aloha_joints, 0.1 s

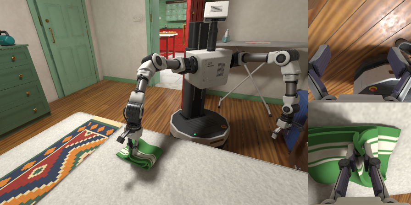R joints 122 54 55 -38 -55 18, 503 -746 570, -1 -13 -99, -72 -69 10, 12. L joints 107 0 90 0 -17 0, 563 248 407, 0 0 -100, 0 -100 0, 96. Torso joints 325. Camera 1101 -828 1122, -85 29 -45, 33 94 -3
[1.866, 0.001, 1.564, -0.003, -0.298, 0.001, 1.00, 2.134, 0.942, 0.966, -0.667, -0.964, 0.306, 0.13, 0.325]

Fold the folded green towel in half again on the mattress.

[1.865, 0.001, 1.564, -0.004, -0.298, 0.003, 1.00, 2.214, 1.011, 0.957, -0.590, -0.986, 0.187, 0.06, 0.325]
